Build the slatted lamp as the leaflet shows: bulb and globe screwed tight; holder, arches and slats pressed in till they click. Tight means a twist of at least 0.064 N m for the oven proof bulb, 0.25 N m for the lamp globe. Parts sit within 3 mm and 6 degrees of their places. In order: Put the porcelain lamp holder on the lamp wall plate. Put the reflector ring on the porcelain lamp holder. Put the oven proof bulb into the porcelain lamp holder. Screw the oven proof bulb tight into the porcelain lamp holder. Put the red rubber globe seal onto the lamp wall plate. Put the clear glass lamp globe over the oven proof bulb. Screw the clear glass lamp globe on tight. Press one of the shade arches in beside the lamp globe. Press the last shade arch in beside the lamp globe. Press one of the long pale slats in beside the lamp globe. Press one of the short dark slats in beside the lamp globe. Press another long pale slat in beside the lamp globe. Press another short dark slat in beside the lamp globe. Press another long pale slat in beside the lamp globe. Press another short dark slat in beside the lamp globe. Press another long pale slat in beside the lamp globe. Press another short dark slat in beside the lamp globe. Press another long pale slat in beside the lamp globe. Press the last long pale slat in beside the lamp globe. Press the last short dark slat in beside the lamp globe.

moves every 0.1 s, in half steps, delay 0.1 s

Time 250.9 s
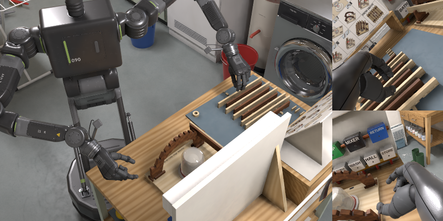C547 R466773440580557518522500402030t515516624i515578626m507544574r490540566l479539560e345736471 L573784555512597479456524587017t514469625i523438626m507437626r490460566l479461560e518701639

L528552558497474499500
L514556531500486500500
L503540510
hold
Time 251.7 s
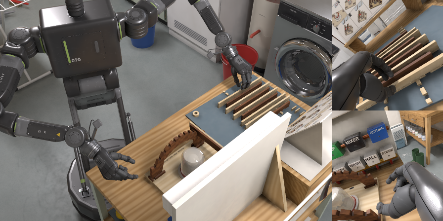C547 R466773440580557518522500402030t515516624i515578626m507544574r490540566l479539560e345736471 L579796568515597480440525576017t514469625i523438626m507437626r490460566l479461560e516709643

L495512496
L495518496
L496520498
L497518502499498498500
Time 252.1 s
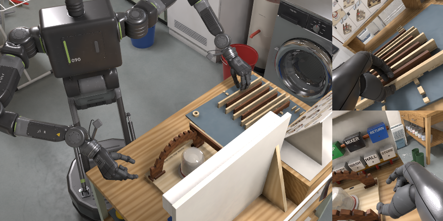C547 R466773440580557518522500402030t515516624i515578626m507544574r490540566l479539560e345736471 L578798568515597480440525576014t515467625i523439626m507439626r490460566l479461560e516711643

L493518504
L491514505500500500500
hold
Li500501500
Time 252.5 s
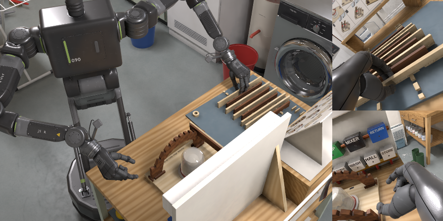C547 R466773440580557518522500402030t515516624i515578626m507544574r490540566l479539560e345736471 L578802568516597479440526576014t515467625i523439626m507439626r490460566l479461560e516714644

hold
Lm499501499
Lt500496499m499502499
Lt500494500
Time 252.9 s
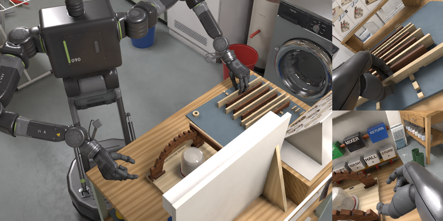C547 R466773440580557518522500402030t515516624i515578626m507544574r490540566l479539560e345736471 L577802568516597479440526576014t515467625i524438626m506438626r490460566l479461560e516715644

Lm500501500
Lt500496500
Lt500495500
Lt500498499i500503499m500502499
